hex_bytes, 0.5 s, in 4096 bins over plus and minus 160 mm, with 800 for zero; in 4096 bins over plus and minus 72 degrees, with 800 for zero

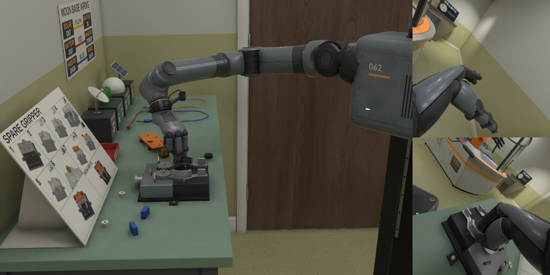R -89 501 1213, 3 100 -7, 47 -7 -88, 1, tips 17 37 123, 24 55 124, 6 53 124, -14 42 56. L 413 275 680, -98 21 5, 5 -3 100, 96, tips 17 13 122, 29 -106 123, 6 -107 125, -18 -107 121. Camera 1396, -1 34 94, 100 2 0

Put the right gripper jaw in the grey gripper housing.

7FD80581B8057FE809FFF800800800800800800800800800800800800800800800800800800000800800800800800800800800800800800800
